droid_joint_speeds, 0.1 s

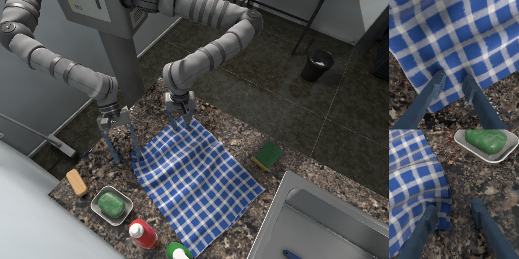R joints 82 -21 -98 67 -149 65 43, 534 358 22, 50 46 -74, 67 -75 -1, 57. L joints 118 100 -123 128 -134 104 25, 342 482 18, 9 5 -99, 47 -88 0, 30. Camera 744 660 774, -46 -14 -87, -36 93 4

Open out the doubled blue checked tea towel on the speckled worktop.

[-0.02, 0.07, 0.03, 0.08, 0.12, -0.14, -0.22, 0.54, 0.00, 0.00, 0.00, 0.00, 0.00, 0.00, 0.00, 0.76]
